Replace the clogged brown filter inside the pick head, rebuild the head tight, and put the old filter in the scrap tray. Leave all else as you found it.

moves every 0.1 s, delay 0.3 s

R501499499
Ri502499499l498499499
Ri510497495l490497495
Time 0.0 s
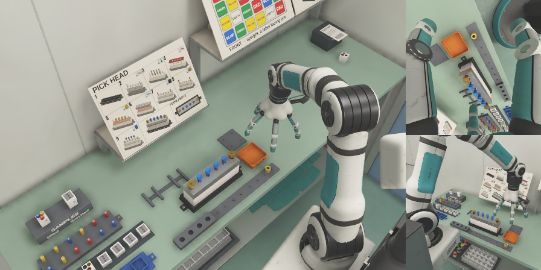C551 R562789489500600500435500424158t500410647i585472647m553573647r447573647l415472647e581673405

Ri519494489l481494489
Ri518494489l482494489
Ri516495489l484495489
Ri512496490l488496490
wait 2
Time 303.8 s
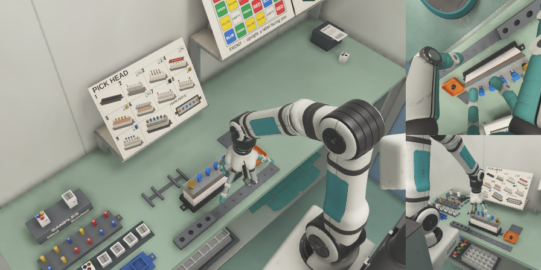C551 R532801448500600500433500574060t500462646i613464629m523531647r478530646l387464629e577669388

done
